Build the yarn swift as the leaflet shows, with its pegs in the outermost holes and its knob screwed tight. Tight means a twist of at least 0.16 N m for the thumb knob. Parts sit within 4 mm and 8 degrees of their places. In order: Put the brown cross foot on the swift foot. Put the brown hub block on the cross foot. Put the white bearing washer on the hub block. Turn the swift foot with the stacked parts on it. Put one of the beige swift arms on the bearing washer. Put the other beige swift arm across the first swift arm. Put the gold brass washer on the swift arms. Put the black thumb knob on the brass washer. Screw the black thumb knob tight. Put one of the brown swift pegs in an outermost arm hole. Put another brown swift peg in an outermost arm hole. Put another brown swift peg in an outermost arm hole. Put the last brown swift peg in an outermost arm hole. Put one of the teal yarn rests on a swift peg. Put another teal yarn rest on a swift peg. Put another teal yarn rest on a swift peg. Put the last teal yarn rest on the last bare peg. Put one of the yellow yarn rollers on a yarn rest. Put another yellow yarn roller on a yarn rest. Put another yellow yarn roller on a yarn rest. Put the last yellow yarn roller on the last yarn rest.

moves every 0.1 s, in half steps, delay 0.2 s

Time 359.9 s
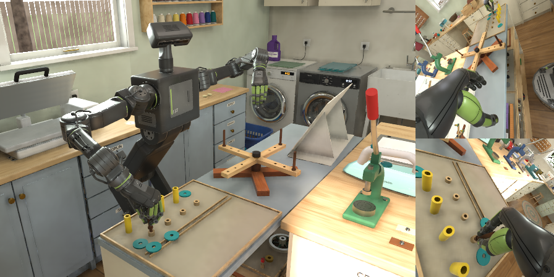C521 R455649474500600500600500497002t515535624i523551626m507553625r490541561l479540555e388597532 L554613668500600501512499599072t515497624i521410625m504410626r488409621l472407608e536592756

R500488502i500501499m500499500
hold
hold
R500490502
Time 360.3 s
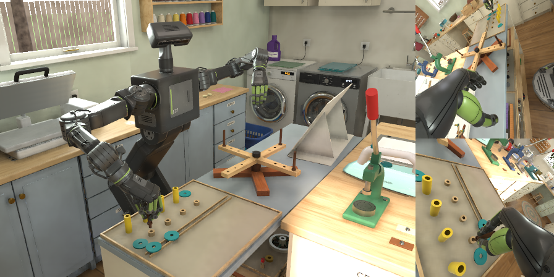C521 R454645474500600500600500497002t515535624i523551626m507553625r490541561l479540555e388597532 L554613668500600501512499599072t515497624i521410625m504410626r488409621l472407608e536592756

R500480502
R500470500
R500460502
R503448504500502502500
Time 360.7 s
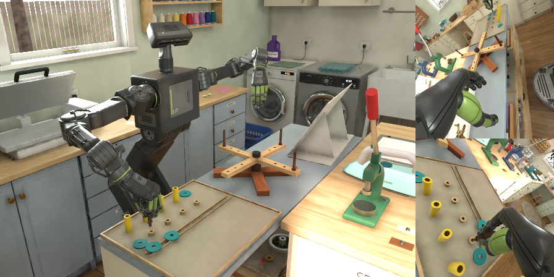C521 R455644474500600500600500497002t515535624i523551626m507553625r490541561l479540555e388596532 L554613668500600501512499599072t515497624i521410625m504410626r488409621l472407608e536592756

R507440507
R519442519
R529452534
R539470545
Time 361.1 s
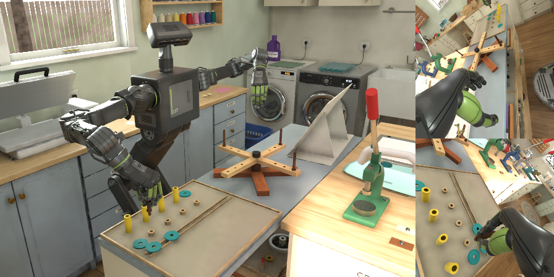C521 R455633474500600501600500497002t515535624i523551626m507553625r490541561l479540555e389596532 L554613668500600501512499599072t515497624i521410625m504410626r488409621l472407608e536592756

R544486550
R547496554
R547496556
R547496556
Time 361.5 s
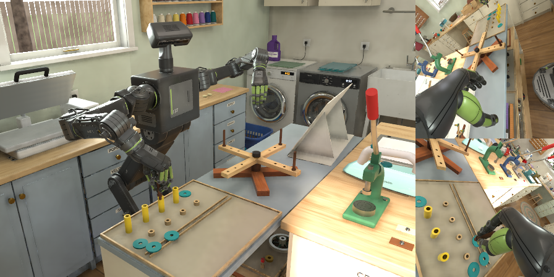C521 R463626483499600500600501497002t515535624i523551626m507553625r490541561l479540555e389595532 L554613668500600501512499599072t515497624i521410625m504410626r488409621l472407608e536592756

R547496556
R547498556
R547500554
R547500554
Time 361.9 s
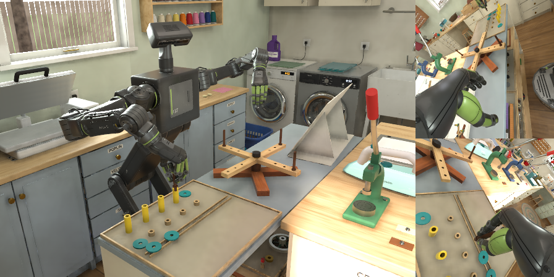C521 R474626495499600500600501497002t515535624i523551626m507553625r490541561l479540555e389595532 L554613668500600501512499599072t515497624i521410625m504410626r488409621l472407608e536592756

R547496556
R547496556
R547500554
R547498554e530506487
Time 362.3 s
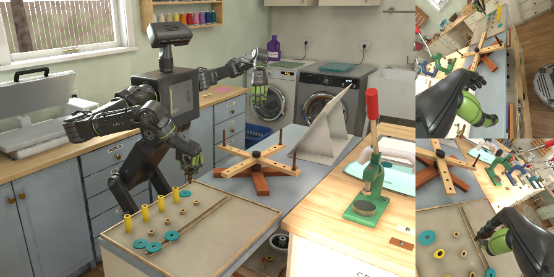C521 R484626507499600500600501497002t515535624i523551626m507553625r490541561l479540555e393597530 L554613668500600501512499599072t515497624i521410625m504410626r488409621l472407608e536592756

R547496554
R547494554
R547496554
R546498552
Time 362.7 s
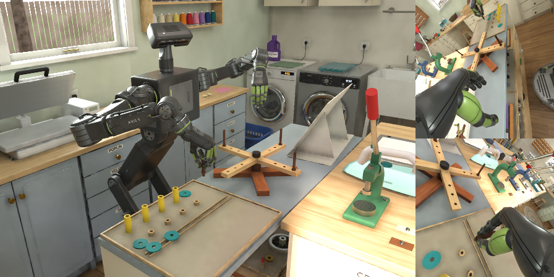C521 R495626519499600500600501497002t515536624i523551626m507553625r490541561l479540555e400599527 L555613668499600501512499599072t515497624i521410625m504410626r488409621l472407608e536592756

R546498552
R545498554
R545502554
R540510551
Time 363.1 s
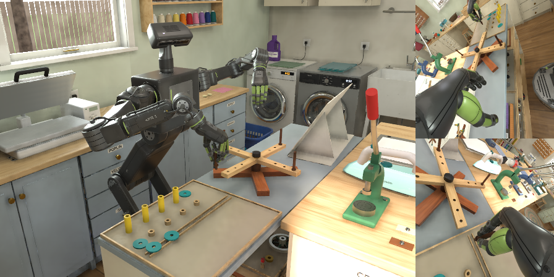C521 R506626530499600501600501497002t515536624i523551626m507553625r490541561l479540555e411602525 L555613668500600501512500599072t515497624i521410625m504410626r488409621l472407608e536592756

R530516540
R516524524
R503530510
R498524500
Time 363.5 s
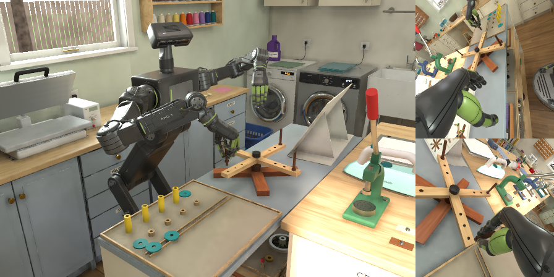C521 R515628541499600500600501497002t515536624i523551626m507553625r490541561l479540555e422604524 L555613668499600501512500599072t515497624i521410625m504410626r488409621l472407608e536592756

R498514498
R498506500
hold
hold
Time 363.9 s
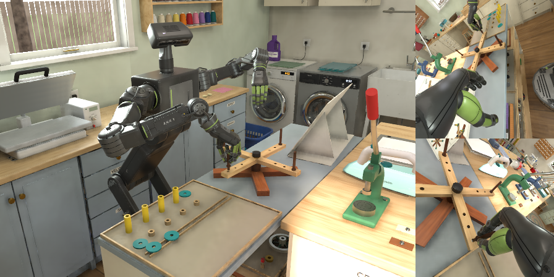C521 R516633542499600501600501497002t515536624i523551626m507553625r490541561l479540555e421606524 L555613668499600501512500599072t515497624i521410625m504410626r488409621l472407608e536592756

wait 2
R496498501
R496498499498500500500
R496498499
hold
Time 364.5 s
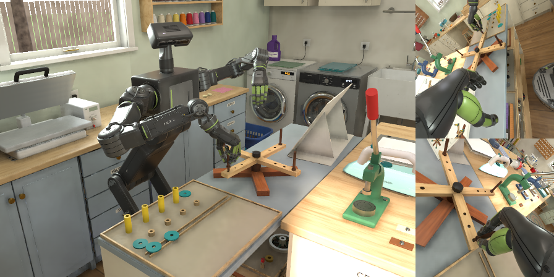C521 R516634542499600500600501497002t515536624i523551626m507553625r490541561l479540555e421607524 L555613668499600501512500599072t515497624i521410625m504410626r488409621l472407608e536592756

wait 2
R498498502500500502500
R499500504503500504500
R499500504503500504500
R500500502
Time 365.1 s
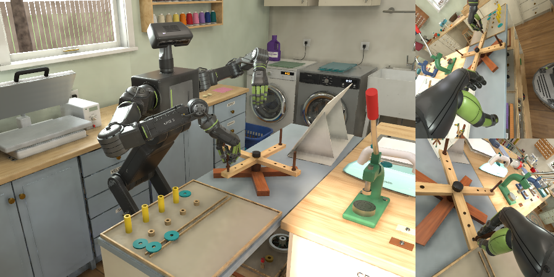C521 R516634542499600500600501497001t515536624i523551626m507553625r490541561l479540555e422606524 L555613668499600501512500599072t515497624i521410625m504410626r488409621l472407608e536592756

R500502502500500502500
R500506500
R498506500
R498506502
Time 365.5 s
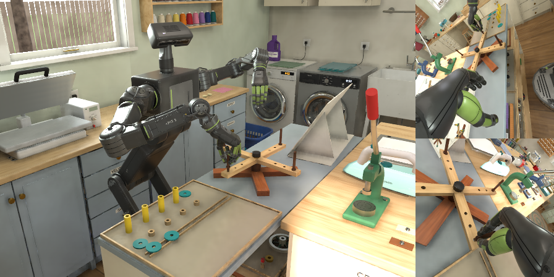C521 R516634543496600501600504497001t515536624i523551626m507553625r490541561l479540555e423607524 L555613668499600501512500599072t515497624i521410625m504410626r488409621l472407608e536592756

R498506502
R498506502
R498506500
R498506500
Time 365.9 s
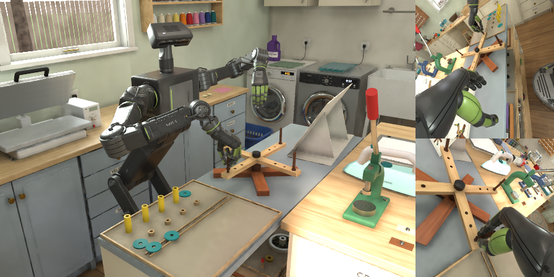C521 R516636543496600501600504497001t515536624i523551626m507553625r490541561l479540555e423607524 L555613668499600501512500599072t515497624i521410625m504410626r488409621l472407608e536592756

R498506500
R498506500t500505499i500500499m500498499
Rt500504500i501501499
Ri501501499
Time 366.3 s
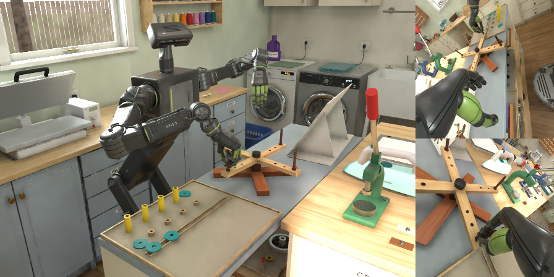C521 R516638543496600501600504497000t515538623i523550626m507553625r490541561l479540555e423608524 L555613668499600501512500599072t515497624i521410625m504410626r488409621l472407608e536592756

Ri501503500
Ri501504500
Rt500503499i501503500
Rt500501500i500501501m500499500
Rt500499500m500501500
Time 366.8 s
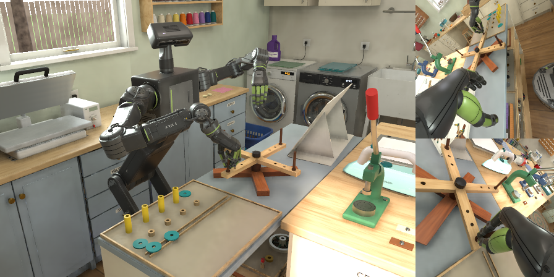C521 R516638543496600501600504497000t515538624i523548625m507553625r490541561l479540555e422608524 L555613668499600501512500599072t515497624i521410625m504410626r488409621l472407608e536592756

Rt500497500i500503501m500503500
Rt500494500i500505501m500506500
Rt500487500i500520500m500516500r500500502l500500502
Rt500490500i500517501m500513500r500499503
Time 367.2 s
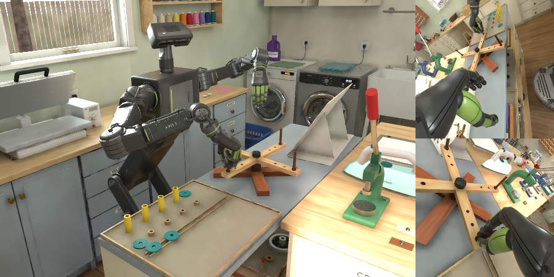C521 R516638543496600501600504497002t515536624i523551626m507555625r490541561l479540555e422608524 L555613668499600501512500599072t515497624i521410625m504410626r488409621l472407608e536592756

Rt500495500i500511499m500508500r500499504l500499504
Rt500499500i501504499
Rr500500502
hold
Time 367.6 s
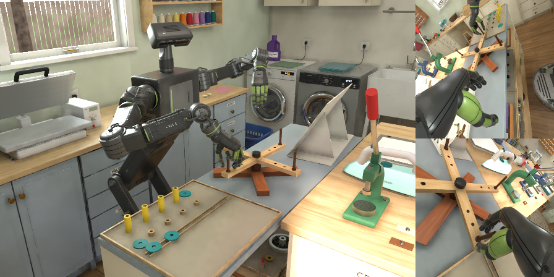C521 R516638543496600501600504497026t515526625i523566626m507568625r490540564l479540558e422608524 L555613668499600501512500599072t515497624i521410625m504410626r488409621l472407608e536592756

hold
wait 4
R498490500
R498480500
R498470500
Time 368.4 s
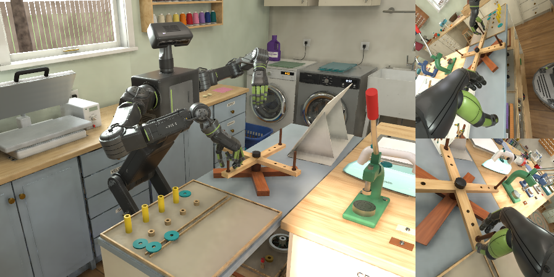C521 R516638543496600501600504497027t515526625i524567626m507568625r490540566l479539559e422608524 L555613668499600501512500599072t515497624i521410625m504410626r488409621l472407608e536592756

R496460501
R498446500
R497436496e512472496
R490438487500502500500
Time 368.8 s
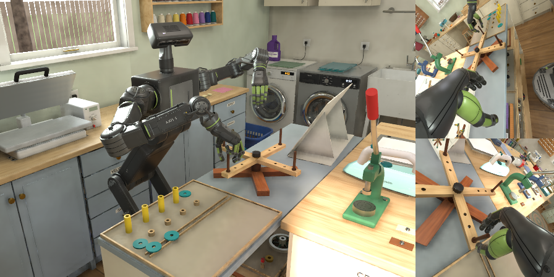C521 R516631543496600501600504497027t515526625i524567626m507568625r490540566l479539559e424606524 L555613668499600501512500599072t515497624i521410625m504410626r488409621l472407608e536592756

R480448475500504500500
R469476458500506498500
R461502445500508498500
R459516442500508498500
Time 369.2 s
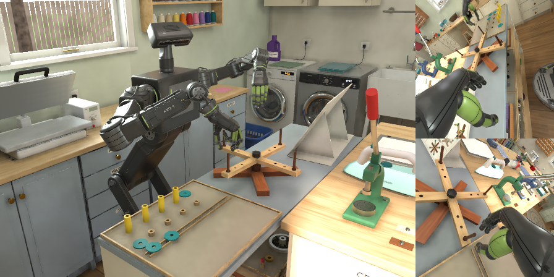C521 R514619538497600501600504495027t515526625i524567626m507568625r490540566l479539559e424601523 L555613668499600501512500599072t515497624i521410625m504410626r488409621l472407608e536592756

R460516439500508498500
R460516439500508498500
R461518441498508498500
R461518441498508498500
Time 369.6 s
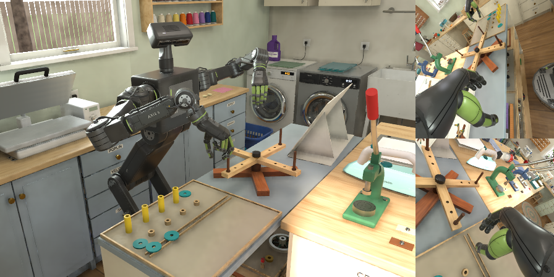C521 R506622527498600501599502489027t515526625i524567626m507568625r490540566l479539559e413601524 L555613668499600501512500599072t515497624i521410625m504410626r488409621l472407608e536592756

R461518441500508498500
R463516445500506500500
R468512450500506500500
R474510460500506498500
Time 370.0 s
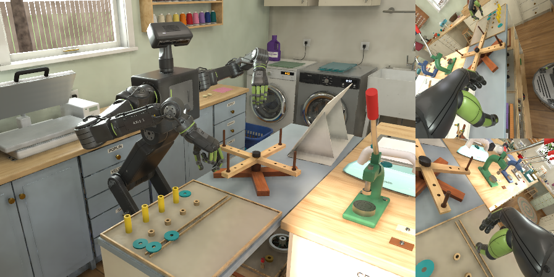C521 R497627512499600501598501482027t515526625i524567626m507568625r490540566l479539559e403600527 L555613668499600501512500599072t515497624i521410625m504410626r488409621l472407608e536592756

R479506471498504498500
R487504480498502500500
R492500489500502500500
R497498496
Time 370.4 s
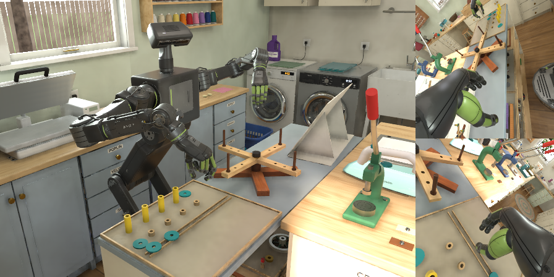C521 R492629504500600500598500479027t515526625i524567626m507568625r490540566l479539559e398600528 L555613668499600501512500599072t515497624i521410625m504410626r488409621l472407608e536592756

R498498500
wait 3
R500498500
Rt500499500i500502500m500499500
Rt500491501i499512502m499492496
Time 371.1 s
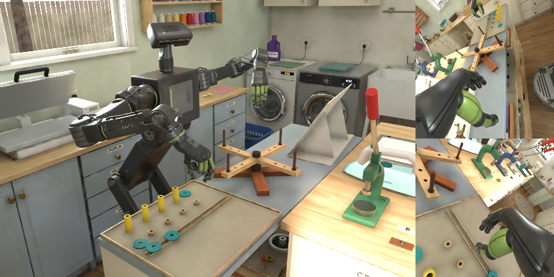C521 R491629502500600500598500478027t515526625i524567626m507568625r490540566l479539559e398600528 L555613668499600501512500599072t515497624i521410625m504410626r488409621l472407608e536592756

Rt500478502i497525502m498479478
Rt500468499i495530499m499477461
Rt500472497i494525496m501488460
Ri494514496m501496473
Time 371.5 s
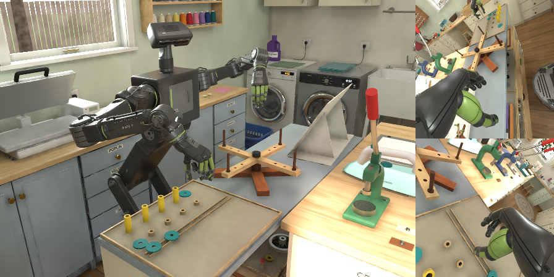C521 R491629502500600500598500478043t515511627i522587628m504552611r490540566l479539559e398600528 L555613668499600501512499599072t515497624i521410625m504410626r488409621l472407608e536592756

hold
Rm500499495
hold
hold
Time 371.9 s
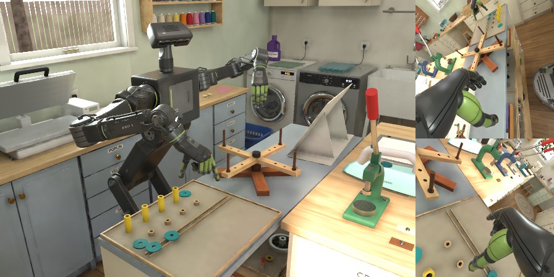C521 R491629502500600500598500478070t515489623i515605624m506543576r490540566l479539559e398600528 L555613668499600501512499599072t515497624i521410625m504410626r488409621l472407608e536592756

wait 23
R495500497t500512501i500486502
R490504489500502500500t500516500i500482498
R487508480t500514498i500485496
R484512472500504500500t500510493i500487485
R478516463500504500500t501511486i501491485
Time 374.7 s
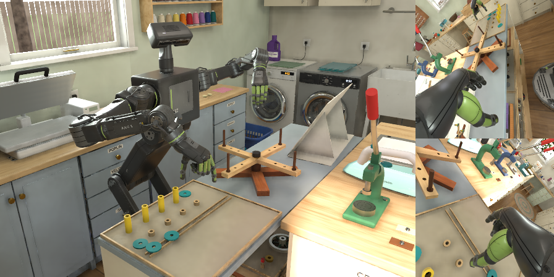C521 R490630501500600500598500478054t515499624i515592625m506543574r490540566l479539559e397599528 L555613668499600501512500599072t515497624i521410625m504410626r488409621l472407608e536592756

R473520456500504500500t501510485i500497492
R468522452498506500500t500504491i500499496
R466520451498506500500t499501498i500498499
R466520449500506500500t499501501i500496498m500500498r500500498l500500498
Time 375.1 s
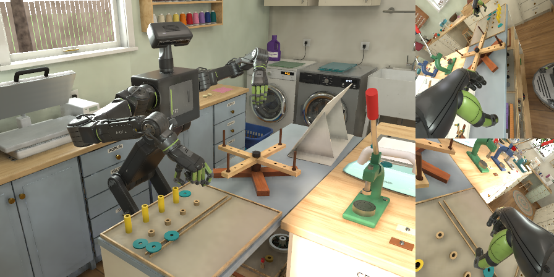C521 R486634493500600501597500475032t516514611i516579609m506543574r490540566l479539559e396600529 L555613668499600501512500599072t515497624i521410625m504410626r488409621l472407608e536592756

R468522448500506500500t500501499i500500499m501500500r500500501l500500501
R468522446498506500500m500500501r500500501l500500501
R468524446500506500500e504498497
R470530450500506500500
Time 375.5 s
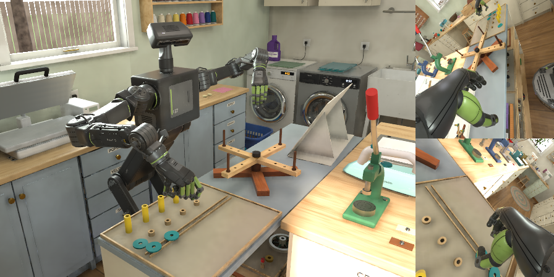C521 R478639481500600500596501471029t515516609i516577608m506543573r490540565l479539558e395600530 L554613668500600501512500599072t515497624i521410625m504410626r488409621l472407608e536592756

R474536460
R482548476498502500500
R491550491
R496544501
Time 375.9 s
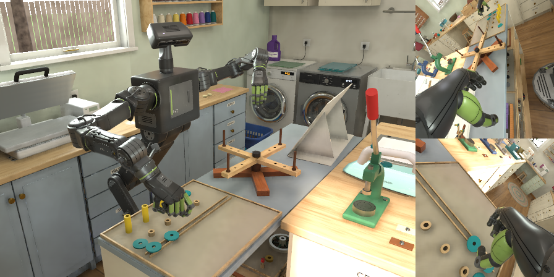C521 R472646470500600501595501467030t515516607i516578607m506543574r490540566l479539560e396601529 L554613668500600501512500599072t515497624i521410625m504410626r488409621l472407608e536592756

R500534502
R502522502
R500512502
R498504502
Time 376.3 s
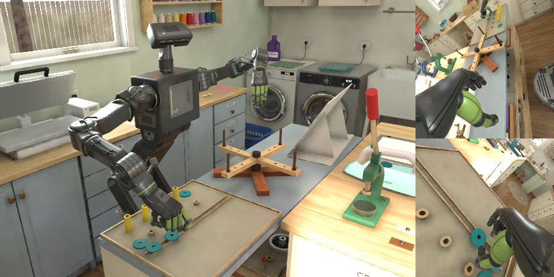C521 R470657469500600500594500467030t515516607i516578607m506543574r490540566l479539560e396603529 L554613668500600501512499599072t515497624i521410625m504410626r488409621l472407608e536592756

hold
hold
hold
hold
R500498502
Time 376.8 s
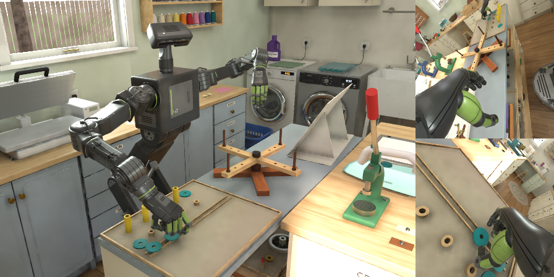C521 R471659469500600500594500467030t515516607i516578607m506543574r490540566l479539560e396603529 L554613668500600501512499599072t515497624i521410625m504410626r488409621l472407608e536592756

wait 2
R500500502
R502504502
R500508502
R500508502
R498508502
R498506502
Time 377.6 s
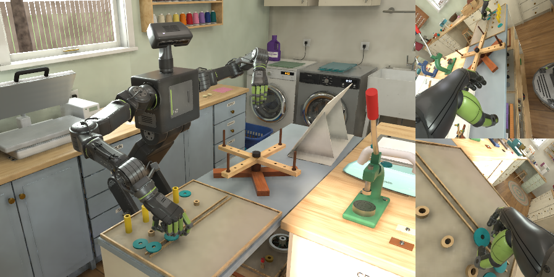C521 R471660469500600500594500467030t515516607i516578607m506543574r490540566l479539560e397604529 L554613668500600501512499599072t515497624i521410625m504410626r488409621l472407608e536592756

R498504502
R500502502
hold
hold
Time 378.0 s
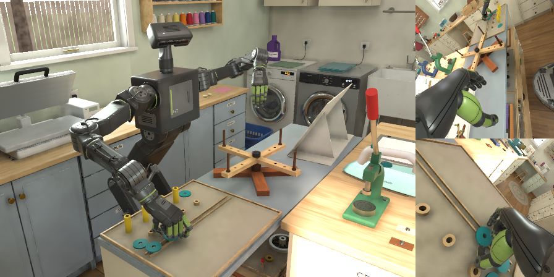C521 R471662469500600500594500467030t515516607i516578607m506543574r490540566l479539560e397604529 L554613668500600501512499599072t515497624i521410625m504410626r488409621l472407608e536592756

Rt501502499i501497500
Rt501504499i501495500
hold
Rt500505500i500495500
Ri500495500
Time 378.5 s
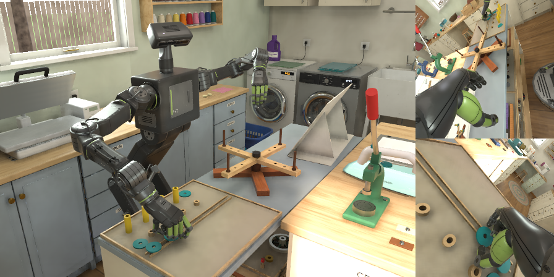C521 R471662469500600500594500467027t516518607i517576607m506543574r490540566l479539560e397604529 L554613668500600501512499599072t515497624i521410625m504410626r488409621l472407608e536592756

Rt500499500i500499500
Rt500501499i500498499m500500498r500500499l500500499
Rt500503499i500497499m500500497r500500497l500500497
Ri500496499m500500497
Rt500504499m500500497r500500497l501500497
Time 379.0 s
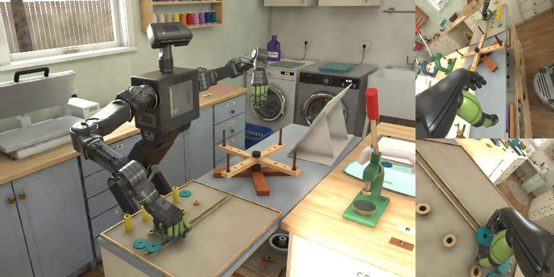C521 R471662469500600500594500467024t516519607i517572607m506543574r490540566l479539560e397604529 L554613668500600501512499599072t515497624i521410625m504410626r488409621l472407608e536592756

Rm500500497r500500497l501500498
Rm500500497r500500497l500500498
Rm501500497r500500497l500500498
hold
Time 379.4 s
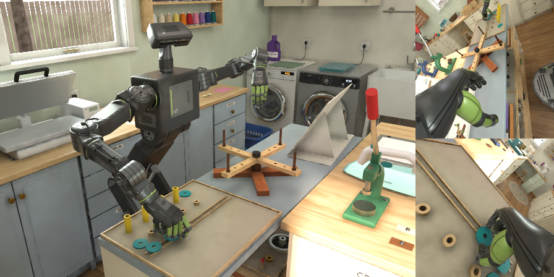C521 R471662469500600500594500467023t516520607i517573607m506544570r490540562l479539556e397604529 L554613668500600501512499599072t515497624i521410625m504410626r488409621l472407608e536592756

Ri501496499m500500497r500501498l500501498
hold
hold
R500494502m500501499r500501499l500501499
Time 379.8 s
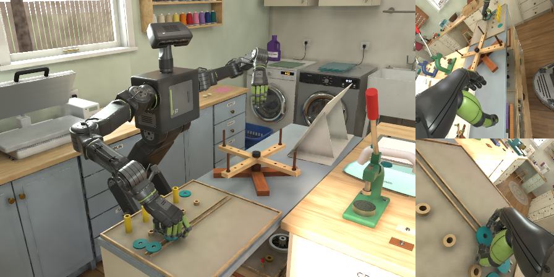C521 R471662469500600500594500467023t516520607i517573608m506544566r490541559l479540553e397604529 L554613668500600501512499599072t515497624i521410625m504410626r488409621l472407608e536592756

R500490502
R500484500
R498482500
R498478502
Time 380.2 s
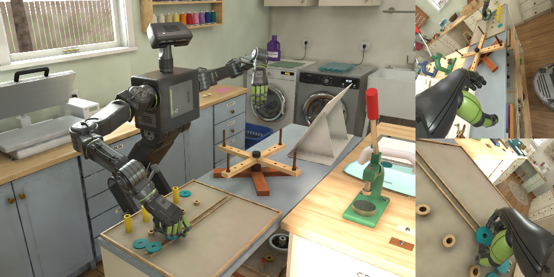C521 R471661469500600500594500467023t516520607i517573608m506544565r490542558l479541552e397604529 L554613668500600501512499599072t515497624i521410625m504410626r488409621l472407608e536592756

R500472502
R500466502
R500464502
R500458502
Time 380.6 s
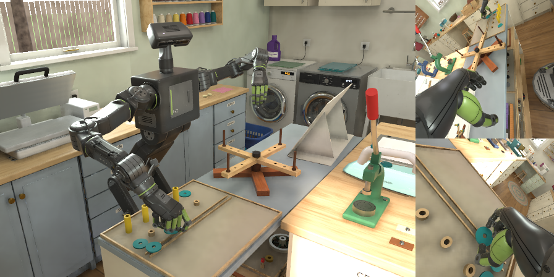C521 R471656469500600500594500467023t516520607i517573608m506545565r490542558l479541552e396603529 L554613668500600501512499599072t515497624i521410625m504410626r488409621l472407608e536592756

R500450502
R500438502
R507428505
R521430515
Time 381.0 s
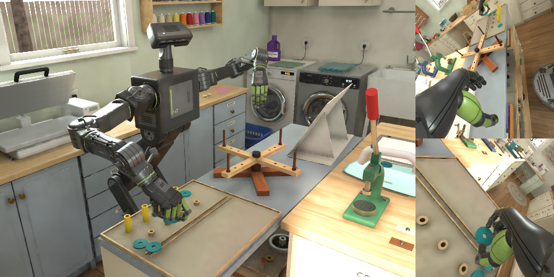C521 R471646469500600500594500467023t516520607i517573608m506545565r490542558l479541552e396601529 L554613668500600501512499599072t515497624i521410625m504410626r488409621l472407608e536592756

R536440527500498500500
R552458535
R561474539500496500500
R563484543
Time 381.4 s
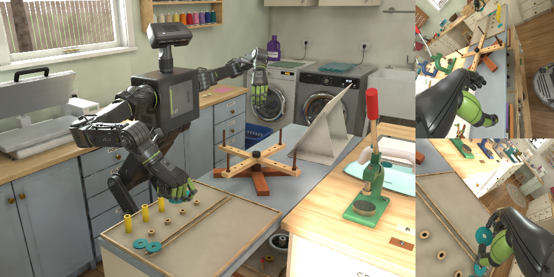C521 R477632473500600500595500467023t516520607i517573608m506545565r490542558l479541552e398600528 L554613668500600501512499599072t515497624i521410625m504410626r488409621l472407608e536592756

R563490543502496500500
R563492543
R565492545500496500500e537500492
R565492545500496500500
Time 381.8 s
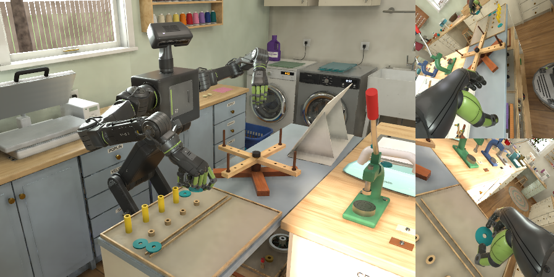C521 R491630482500600500595500470023t516520607i517573608m506545565r490542558l479541552e406601526 L555613668500600501512499599072t515497624i521410625m504410626r488409621l472407608e536592756

R565492545500496500500
R565492545500496500500
R564490545
R563490543500496498500
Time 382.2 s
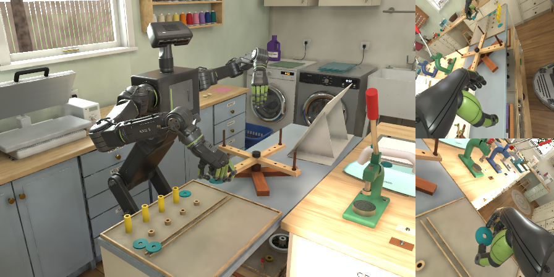C521 R506628492499600501596501473023t516520607i517573608m506545565r490542558l479541552e415602524 L555613668499600501512499599072t515497624i521410625m504410626r488409621l472407608e536592756

R563490541
R563490541500496500500
R563492543
R564494545500496500500
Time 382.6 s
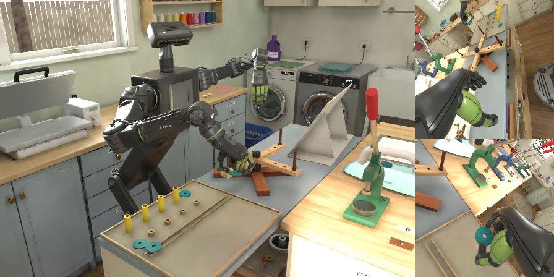C521 R521627501500600500597500475023t516520607i517573608m506545565r490542558l479541552e427603524 L555613668499600501512499599072t515497624i521410625m504410626r488409621l472407608e536592756

R561492543e556494508
R563490541498496498500
R563490539
R563490541500496500500
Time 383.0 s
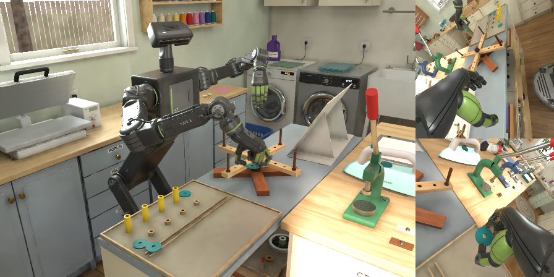C521 R535625510499600500597501478023t516520607i517573608m506545565r490542558l479541552e440602525 L555613668499600501512500599072t515497624i521410625m504410626r488409621l472407608e535592756

R563488543
R562490545500496498500
R562494545
R562494545500498500500e557484528
